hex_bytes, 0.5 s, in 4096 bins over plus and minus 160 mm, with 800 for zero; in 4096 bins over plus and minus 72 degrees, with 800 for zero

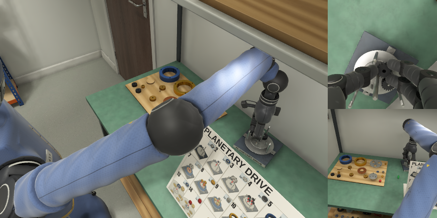R 354 772 626, 0 100 0, 35 0 94, 14, tips 0 -19 176, 15 18 178, -15 17 177. Base. Camera 844, -1 71 71, 100 2 0

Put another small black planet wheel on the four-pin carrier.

7F97FD88F800800800FFF8008008008007F27F4800800800800800800
